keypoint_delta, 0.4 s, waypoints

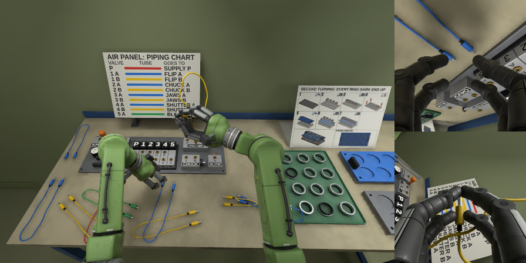R -44 385 434, -85 1 53, 22 -90 37, 0, tips 19 -4 147, 18 7 148, -18 11 147, -18 -13 147. L -155 650 391, 30 93 21, -58 0 82, 29, tips 18 23 147, 18 -23 147, -18 -23 147, -18 23 146. Base. Head 0 46. Camera 747, 0 72 70, 100 0 0

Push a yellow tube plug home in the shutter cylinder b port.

R507512503499455496508460499t500510496i500487494m500489496r500511496 L499500500505500496500500504t500500500i500500500m500500500r500500500 B500499500 E499500
